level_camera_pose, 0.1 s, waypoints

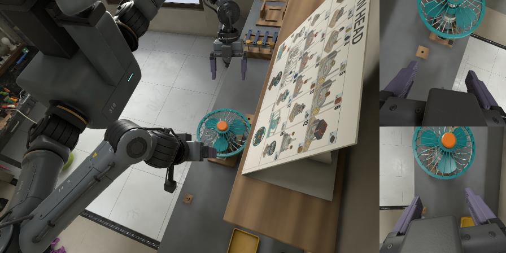R -110 656 287, 26 91 31, 96 -21 -17, 83. L -1 693 596, -9 87 -49, -98 0 19, 94. Base. Camera 907, -18 85 49, 98 20 0
R473664322526591531596479483083 L500673399491587451402500519094 B500500500

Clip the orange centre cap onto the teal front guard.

R466672312526587542587498451093 L500673399491587451402500520094
